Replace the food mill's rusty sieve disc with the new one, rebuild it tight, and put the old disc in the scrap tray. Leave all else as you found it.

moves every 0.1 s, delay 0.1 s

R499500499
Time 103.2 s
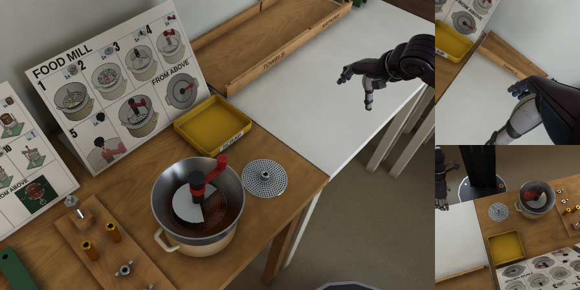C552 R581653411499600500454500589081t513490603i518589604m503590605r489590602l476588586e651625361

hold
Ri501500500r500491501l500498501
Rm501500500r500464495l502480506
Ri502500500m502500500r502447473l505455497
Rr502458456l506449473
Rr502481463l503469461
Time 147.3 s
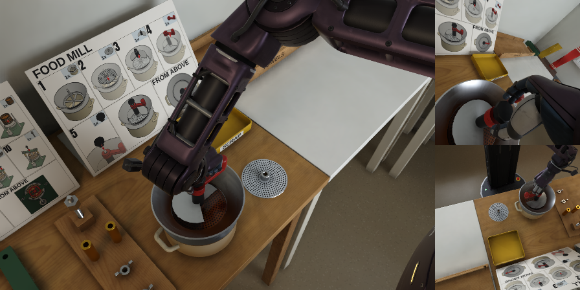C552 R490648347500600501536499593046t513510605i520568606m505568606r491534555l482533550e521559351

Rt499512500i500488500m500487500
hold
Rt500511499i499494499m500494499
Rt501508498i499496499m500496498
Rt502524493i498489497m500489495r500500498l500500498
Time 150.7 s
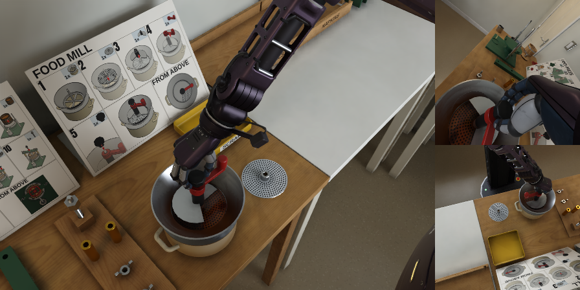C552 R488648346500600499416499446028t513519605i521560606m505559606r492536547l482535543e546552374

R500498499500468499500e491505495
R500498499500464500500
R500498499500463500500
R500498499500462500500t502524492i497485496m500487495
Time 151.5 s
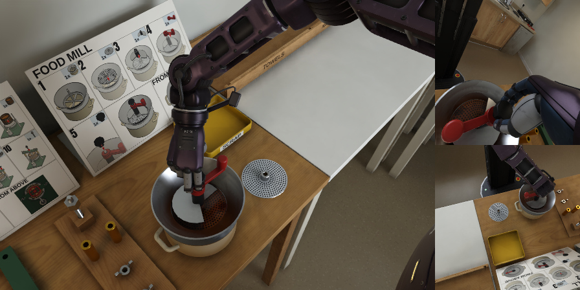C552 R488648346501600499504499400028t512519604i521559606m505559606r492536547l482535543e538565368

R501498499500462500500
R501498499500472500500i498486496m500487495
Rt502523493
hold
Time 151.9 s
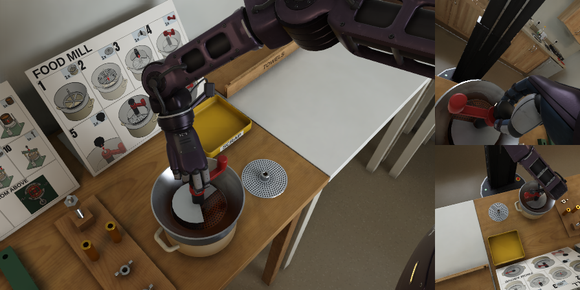C552 R489648345501600499540499408028t512519604i520559606m504559606r492536547l482535543e531568362

hold
Rt501516496i499490498m501491497
Rt500504500i500498500m500498500
Rt500498500i500502500m500501500
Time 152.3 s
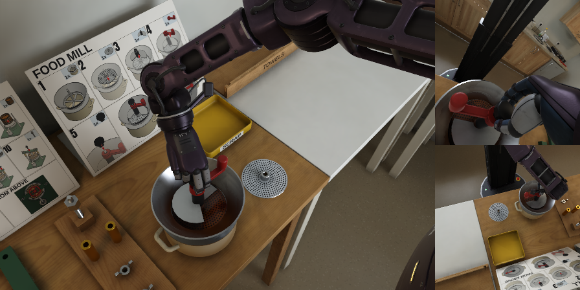C552 R489648345501600499540499409029t512518605i520559606m504559606r492536547l482535543e531568362

R501498499500500500500t500497500i500504500m500503500
Rt501494499i500506499m500506499r500500501l500500501
Rt501491500i500508500m501510499r500500503l501498502
Rt501494500m501507500r500499503l500499502
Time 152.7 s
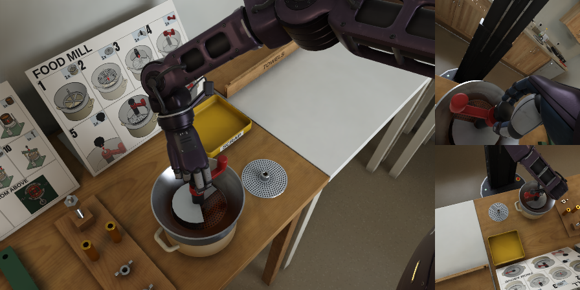C552 R489648346501600499540499409039t512513604i521565605m504565606r492536548l481535544e531568362

Rt500498500i499503500m501503500r500498505l500499504
Rm500499500r500499504l500499504
Rt500501500m500499500r500499504l500500503
Rr500500502
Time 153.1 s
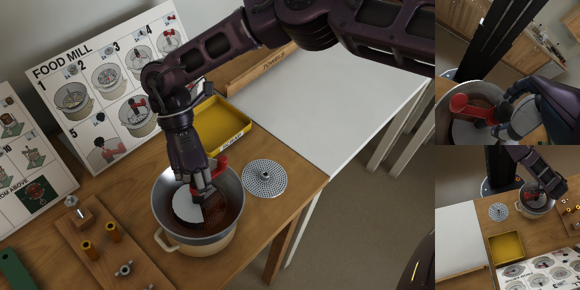C552 R489648346501600499540499409047t512510604i520569605m505569605r492534554l482533549e531568362

Rr500500502l501500501
Rl501499501
Rl500500501
Ri500499500l500500501
R500500499501506500500
R500500499501526500500
R500499499500545500500
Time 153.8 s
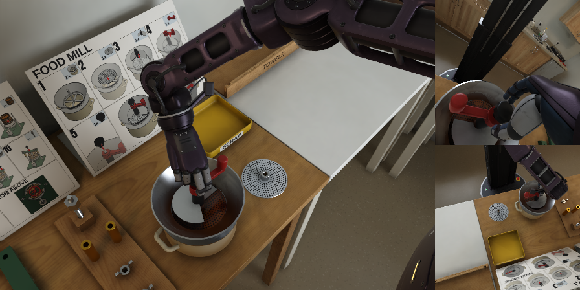C552 R489648346501600500535500406046t512510604i520568605m505569606r492534556l482533550e534567364

R501499499500555500500
R501499499500557500500
R500499499500557500500
R500498498500553501500
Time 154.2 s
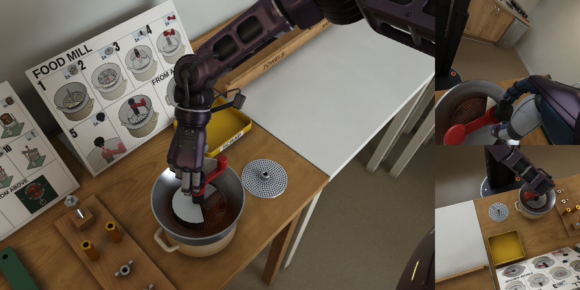C552 R488648346502600500472501404046t512510605i520568605m505569606r492534556l482533550e544563372

R500498498500538501500
R501499498500523501500
R500500499500514500500
R500500499500512500500
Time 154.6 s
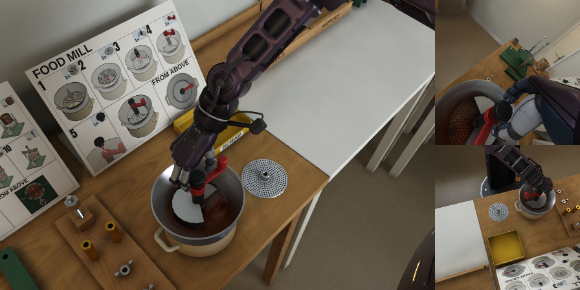C552 R488648346501600499425500434046t512510605i520568605m505569606r492534556l482533550e548555375

R500499498500512500500
R501500498500512500500
R500499498500513500500
R499499498500513501500
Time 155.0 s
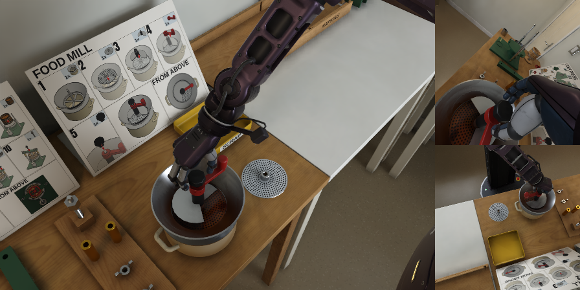C552 R488648347501600499415500448046t512510605i520568605m505569606r492534556l482533550e546551374

R499499498500516501500e502498501
R500500498500531500500e507506504
R501501499500546499500e515520508
R502501499500555499500e521538509
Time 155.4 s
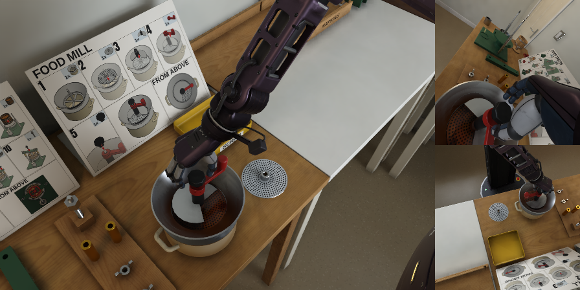C552 R487648347499600499402499479046t512510605i520568605m505569606r492534556l482533550e548554375

R503500499501557499500e515547503
R502500499501558499500
R500500499500558500500e481528485
R498500497500558500500e466514478
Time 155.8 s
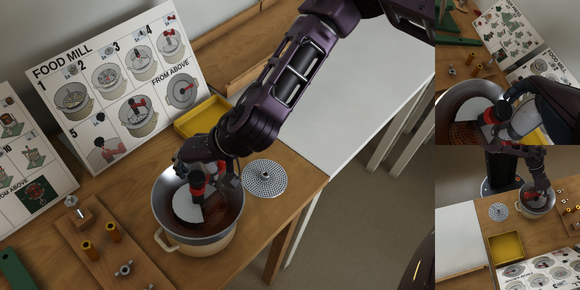C552 R489648348500600499415501553046t512510605i520568605m505569606r492534556l482533550e549569374

R498500497501557500500e448488469
R498500498502557500500e440469461
R498498501502558501500e445468457
R498497500502559501500e457479459
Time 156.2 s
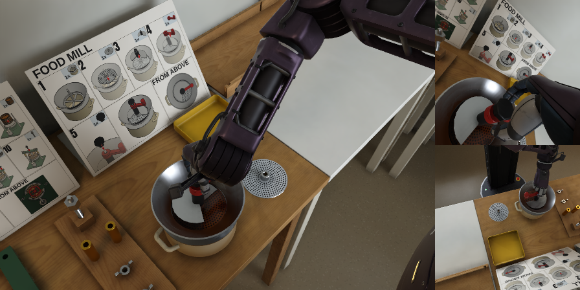C552 R490649347501600499477501597046t512510605i520568605m505569606r492534556l482533550e529561360

R498497499502553501500e470488466
R498498498501535501500
hold
R499500499500503500500
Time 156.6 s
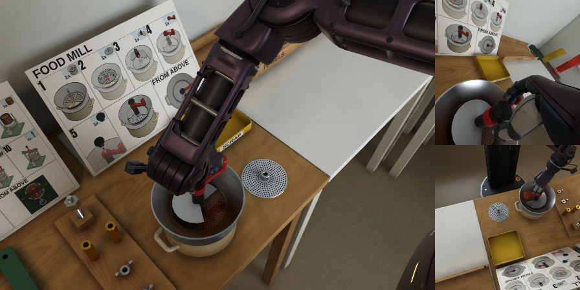C552 R490648347500600501533499594046t512510605i520568605m505569606r492534556l482533550e521559352

R500500500
Rt500501500i500499500m500498500
Rt500512500i500488500m500488500
Rm500488500
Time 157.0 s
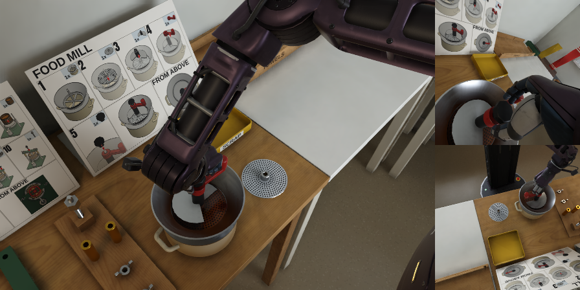C552 R490648347500600500536499593044t512511605i520567606m505568606r492534556l482533550e521559352

Rt500505500i500495500m500495500
R500499499t501512497i500496499m500496498r500500499l500500499
Rt503528490i499488496m500489494r500500497l500500498
Rt505540481i498481493m500482491l501500498
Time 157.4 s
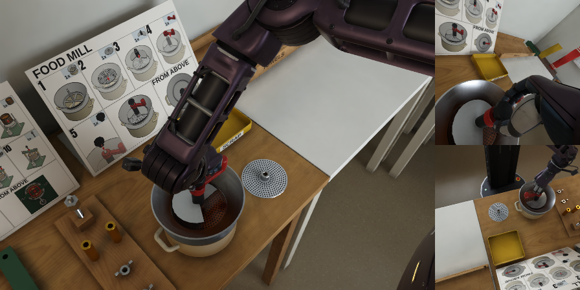C552 R490648347500600500536500593029t512518604i520559605m505559605r492534554l482533549e521559352

Rt505538482l501500498
Rt505539482i497479493m499480492r500500498l501500498
Rr500500498
Rt504537483i497480493m499481492r500500498l500500498
Rt504534486i498482495m499483494r500500498l500500498
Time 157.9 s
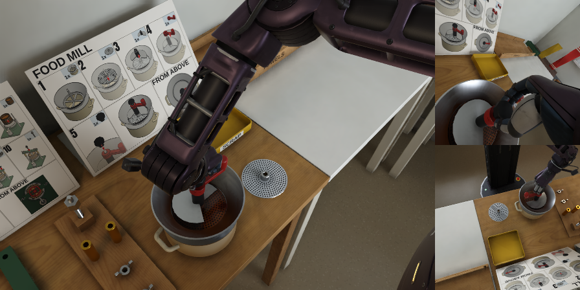C552 R490648347500600500536500593027t512519604i520559605m505559605r492534551l483533547e521559352

R500499499500497500500t504530489i498485496m499486495r500500498
R500499500500484500500t503528490i498486496m499487495r500500498l500500498e499491500
R501500500500471500500t503526491i498487496m500488495r500501498l500501498
R501500500500463500500t502524492m501489496
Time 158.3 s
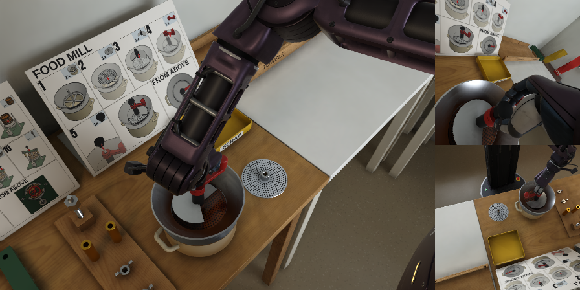C552 R489648347500600500523500597028t513519604i519559605m504559605r492534549l482533544e521558352

R501500500500461500500t502523493i499488497
R501499500500462500500r499501499l500501499
R501499499500462500500t502525492
R500499499500462500500t501526492
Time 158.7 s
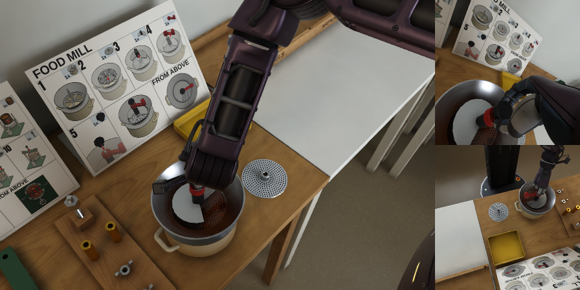C552 R489648347500600500465500594028t513518604i520559605m505559605r491535547l482535543e525552356

R500499499500462500500t501527491i499487496m500488496r500501499
R501499499499462500500t501529490i498486496
R501499499499462500500
R501499499500462500500i498486496m499487495
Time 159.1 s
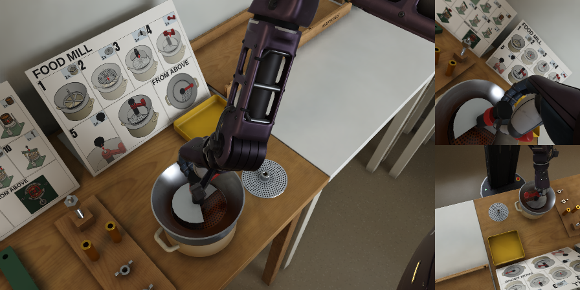C552 R489648347500600499428500569028t513519604i520559605m506559605r492536547l482535542e529549361

R501499499500462500500
R501499500500461500500
R501499500499462501500
R501499500499462501500
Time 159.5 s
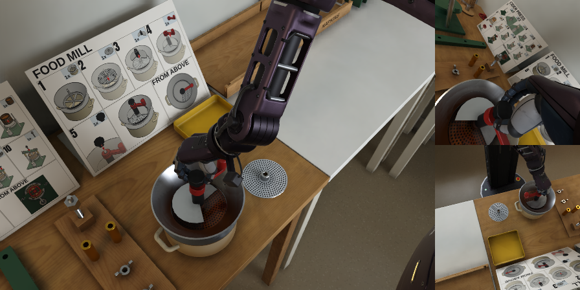C552 R488648347500600499402500518028t513519604i520559605m505559605r492536547l482535542e540549370

R501498500500461500500t501527491e532514520
R501498499500461500500e528516517
R501498500499462501500
R500498499499462501500
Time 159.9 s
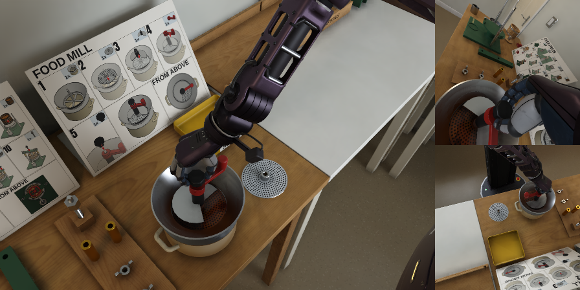C552 R488648347500600499406500466028t513519604i520560605m505559605r492536547l482535542e548553376

R500498499500462501500e485494492
R500498499500461500500e488500493
R500498499500462499500e491508495
R500498499500462499500
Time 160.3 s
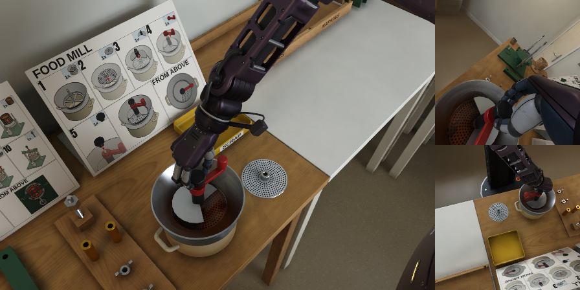C552 R488648346500600499431499427028t513519604i520560605m505559605r492536547l482535542e544552373

R500498499500462500500
R500498499500462500500
R500498499500462500500e495530494
R500498499500462500500e496533493
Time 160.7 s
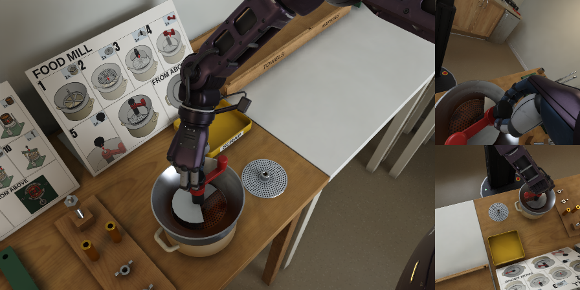C552 R488648346501600499477499403028t513519604i520560605m505559605r492536547l482535542e539557370

R501498500500463500500
R500498499501462500500t501525491m500487495
R500498499500465500500
R500498499500478500500t503524492i498486496
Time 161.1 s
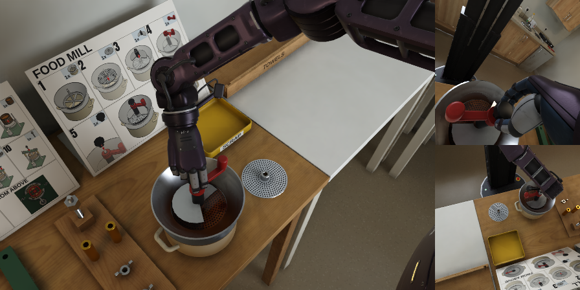C552 R489648346501600500534499406028t511520604i520560605m505560605r492536547l482535542e533567363

hold
hold
hold
R500497499
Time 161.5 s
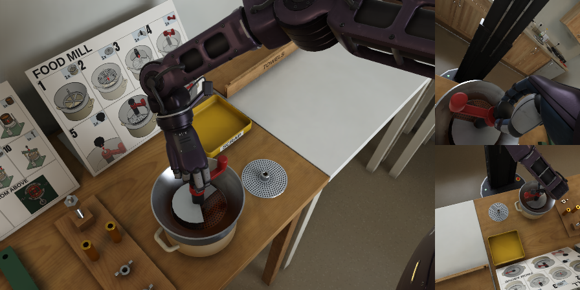C552 R489647346501600500541499409028t512519604i520560605m505560605r492536547l482535542e531568361

R500496499
R500495499
hold
R500495499
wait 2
R500497499t501513497i499493498m500493498
R500499499t500499500i500499500m500499500
R500500499t500498500i500502500m500502500
Rt500496500i500504500m500504500
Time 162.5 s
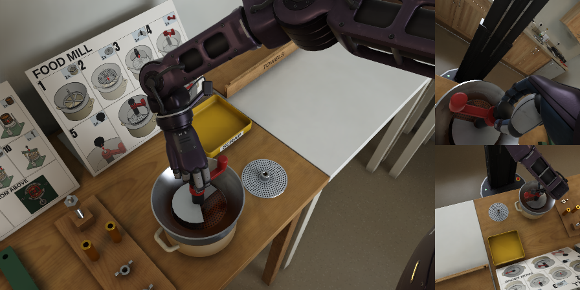C552 R489647346501600500541499409031t512518605i520561606m505561606r492536547l482535542e531568361

Rt500490499i500510499m500510499r500500501l500500501
Rt501491500i500509500r500498505l500498504
Rt501495500i500504500m500504500r500499504l500499503
Ri500499500r500498504l501498503
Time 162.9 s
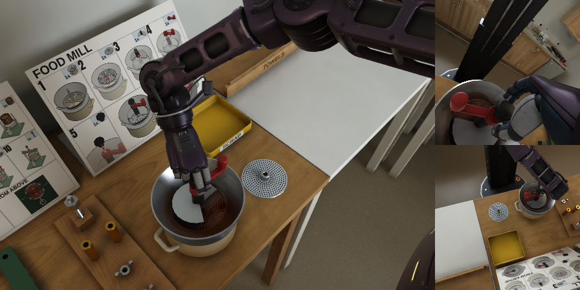C552 R489648346501600500540499409049t512509604i520571605m505570605r492534550l482533545e531568361

R501499498t500501500m500498500r500499504l501499504
Rr500500504
hold
R500499498500511500500
